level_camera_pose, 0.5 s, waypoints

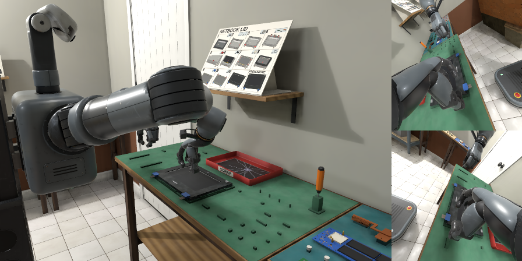R -31 373 906, -9 100 -2, -41 -2 91, 21, tips 17 20 108, 26 72 109, 6 44 75, -13 40 67. L -216 373 1173, -5 100 -8, -70 2 71, 22, tips 17 -20 107, 26 -73 109, 6 -44 75, -13 -40 66. Base. Camera 502, 0 25 97, 100 2 0
R492593476491600498459498591021t500500500i500500500m500500500r500500500 L446593543495600492430502571022t500500500i500500500m500500500r500500500 B500500500

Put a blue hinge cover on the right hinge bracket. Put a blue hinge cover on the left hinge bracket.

done
